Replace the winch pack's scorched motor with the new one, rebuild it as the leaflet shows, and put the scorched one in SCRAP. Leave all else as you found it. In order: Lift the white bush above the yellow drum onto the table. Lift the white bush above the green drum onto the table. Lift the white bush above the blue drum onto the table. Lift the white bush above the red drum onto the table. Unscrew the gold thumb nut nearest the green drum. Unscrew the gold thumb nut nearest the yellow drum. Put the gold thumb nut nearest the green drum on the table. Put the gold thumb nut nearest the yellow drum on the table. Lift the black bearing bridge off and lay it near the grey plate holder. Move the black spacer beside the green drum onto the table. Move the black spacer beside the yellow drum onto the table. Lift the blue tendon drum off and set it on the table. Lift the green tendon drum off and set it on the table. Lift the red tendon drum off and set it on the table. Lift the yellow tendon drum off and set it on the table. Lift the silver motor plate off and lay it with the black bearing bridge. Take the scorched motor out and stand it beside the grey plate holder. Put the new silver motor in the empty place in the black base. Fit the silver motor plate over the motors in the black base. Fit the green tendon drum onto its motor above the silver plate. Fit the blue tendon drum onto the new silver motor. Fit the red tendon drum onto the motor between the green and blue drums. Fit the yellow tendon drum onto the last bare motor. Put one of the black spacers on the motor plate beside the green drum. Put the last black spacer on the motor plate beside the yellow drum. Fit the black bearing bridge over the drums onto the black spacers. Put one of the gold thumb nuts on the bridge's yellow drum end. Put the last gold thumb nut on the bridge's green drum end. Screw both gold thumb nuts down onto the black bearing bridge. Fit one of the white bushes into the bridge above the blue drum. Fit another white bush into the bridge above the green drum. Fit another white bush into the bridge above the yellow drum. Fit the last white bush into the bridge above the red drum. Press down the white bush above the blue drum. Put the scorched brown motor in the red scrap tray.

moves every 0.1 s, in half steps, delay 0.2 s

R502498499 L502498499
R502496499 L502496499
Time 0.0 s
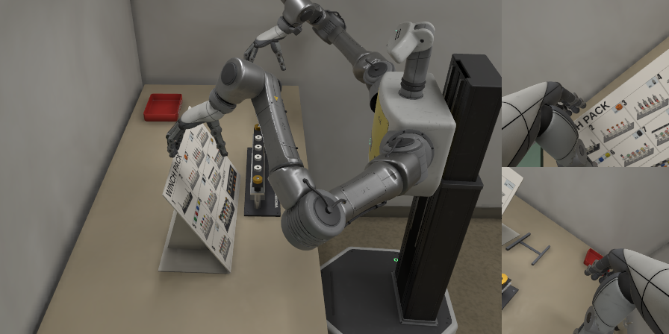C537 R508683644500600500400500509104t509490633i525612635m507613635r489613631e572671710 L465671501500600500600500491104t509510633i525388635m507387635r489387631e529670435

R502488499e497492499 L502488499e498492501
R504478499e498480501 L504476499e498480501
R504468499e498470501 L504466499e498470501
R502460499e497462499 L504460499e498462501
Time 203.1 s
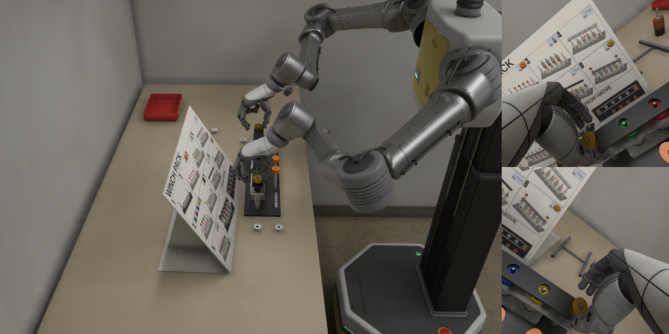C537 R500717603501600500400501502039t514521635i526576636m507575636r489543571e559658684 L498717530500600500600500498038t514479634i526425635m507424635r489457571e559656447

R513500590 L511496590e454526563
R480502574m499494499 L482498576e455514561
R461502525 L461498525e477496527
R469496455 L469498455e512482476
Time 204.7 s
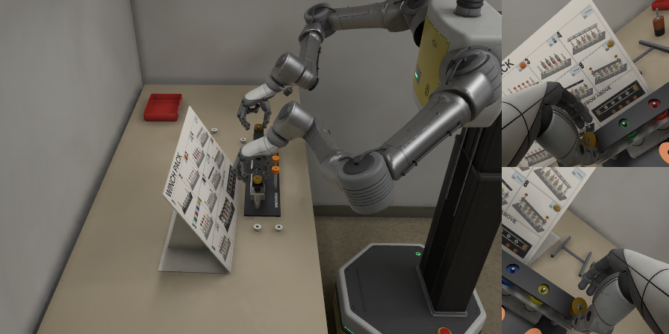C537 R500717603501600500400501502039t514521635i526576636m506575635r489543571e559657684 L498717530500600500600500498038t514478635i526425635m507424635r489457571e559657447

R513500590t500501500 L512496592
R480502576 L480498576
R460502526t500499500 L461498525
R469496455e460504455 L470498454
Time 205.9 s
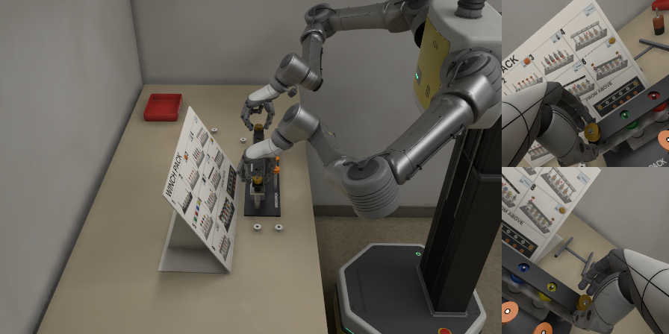C537 R502717604500600500400500502033t515526634i526576636m506575635r489543571e561657687 L501717532500600500600500498034t514475635i526425635m507424635r489457571e559658448

hold
R502498499500456500500 L502498499500454500500e479520535
R502500501500416500500t500502500i500498500m501498500 L502498501500416500500t501497500i500501500m500502500
R502500506498438501500t501505500i500495500m501495500 L504498507498438501500t501494500i500504500m500505500
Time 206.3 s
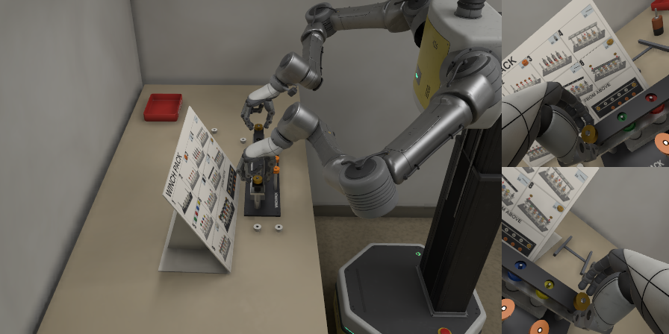C537 R502717605500600500400500502033t515526634i526576636m506575635r489543571e561657687 L501717532500600500600500498034t514475635i526425635m507424635r489457571e558658448

R503498503498478501500t501505500i500495500 L504500505t501494500i500504500
Rt501505500i500495500m500495500 L502500499500496500500t501494500i500504500m500505500
Rt501504500i500495500m500495500 L503500497t501495500i500504500m499500500
Rt501504500i500494500m500499500 Lt500499500i500504500m500499500
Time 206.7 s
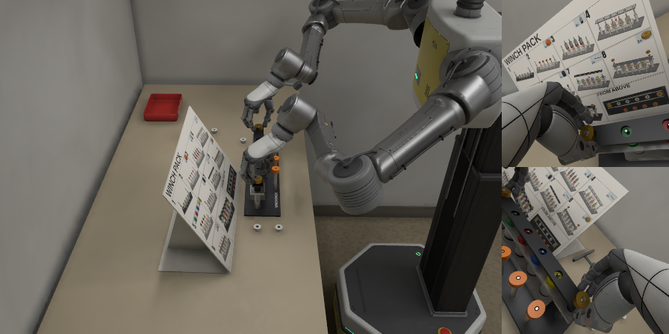C537 R502717605500600500407500462025t515530634i526572636m507571635r489543571e565651693 L501717533500600500592500538026t515470635i526428635m507428635r489457571e554664458

Rt500505499i500497499m500497499 Li500505500
Rt501516495i499493497m499492496r500501498 Lt501493498i499502499m500504499
R502498499500506500500t502520493i498491496m499489495r500500497 L502498499498508501500t502482495i499506498m500509497r500500497
R502498499500544500500t502519494i498490497r500500497 L501498498500544500500t502481494m500509497e513470465
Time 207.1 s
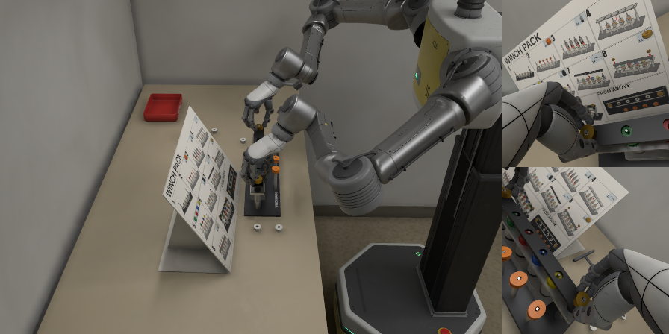C537 R503717605500600500407500462021t515532635i526569636m507570636r489543571e565651694 L501717533500600501592500538023t515468635i526431636m507428636r489457571e554665458

R501498498500586500500t502520493i498489497r500500497e471550450 L501498498500586500500t502481494i499508498m500509497r500500497
R503498497500606500500t502522492i498488496m500489496r500500497 L501498496500604500500t502478492i499508497m500510496r500500497
R501498496502610501500t502525491i498487496m500488496r500500497e452556412 L500498494502610499500t502476491i498508497m499511495r500500497
R501498498504610499500t503527489i497485495m499486494r500501497e449544402 L501498496502610499500t502474490i498509497m499512495r500500497
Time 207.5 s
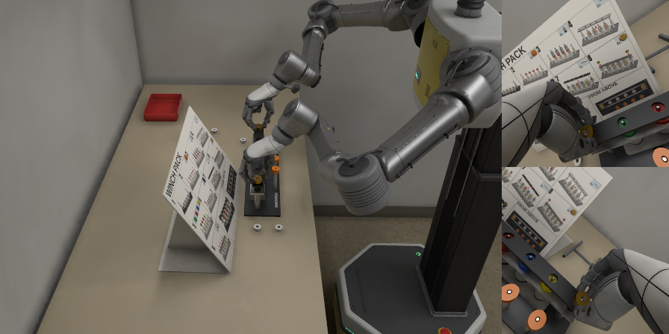C537 R503717605501600499400501494019t516533634i526568635m507568635r489544568e563656689 L501718534500600499600500506018t516465634i526433635m507430635r489457568e557659451

R502498501504604499500t502526490i497487496m499484493r500501497e447512409 L499496496502602501500t502473489i498510497m500513495r500499497
R505498503504564499500t502526490i497489496m498482492r500501497e463492442 L497496497504564501500t502473490r500499497
R505498505504522499500t502525491m499481492r500501497 Lt502473489r500499497
Rt502525490 Lt502473489r500499497
